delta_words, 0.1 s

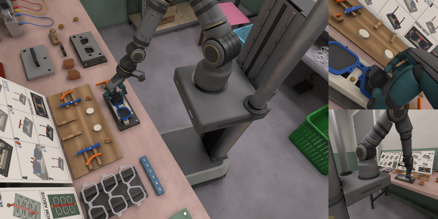R -140 732 556, 5 99 -11, -90 0 -44, 21, tips 13 15 91, 14 62 91, 5 36 55. Base. Camera 1580, 7 82 57, 100 -9 0

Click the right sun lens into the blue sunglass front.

R right 1 down 7 away 1 tipaway 0 close 15t500503499i500496499m500500500 B500500500
